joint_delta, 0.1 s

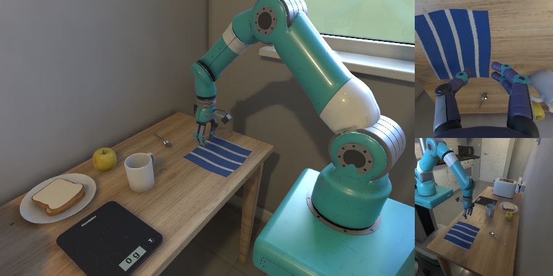R joints 10 42 92 -14 54 -115, 488 -75 107, -1 0 -100, -1 100 0, 30, tips 0 -26 122, 10 19 123, -10 19 123. Torso joints 532. Camera 58 492 564, 51 -67 -54, -80 -60 0

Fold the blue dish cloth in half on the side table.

R493518489507488508486t500509498i500491498m500491498
